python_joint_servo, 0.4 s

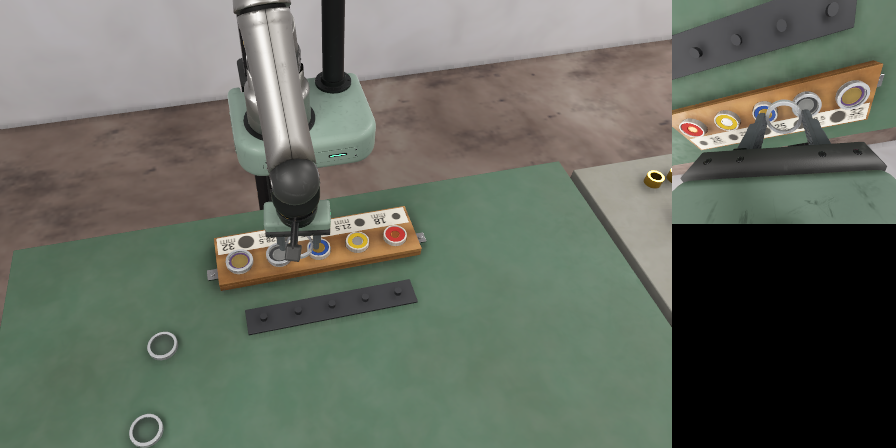R joints 14 23 13 120 -5 50 10, 419 -21 81, -21 3 -98, -15 -99 1, 51. Torso joints 555. Base. Camera 1066 -98 919, -62 14 -77, 22 98 0
arm.servo_j([0.250, 0.397, 0.220, 2.100, -0.088, 0.871, 0.180])
arm.gripper.move(0.051)
torso.move(0.555)
base.move(0.000, 0.000, 0.000)

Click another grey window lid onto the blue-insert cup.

arm.servo_j([0.184, 0.436, 0.246, 2.133, -0.075, 0.839, 0.233])
arm.gripper.move(0.041)
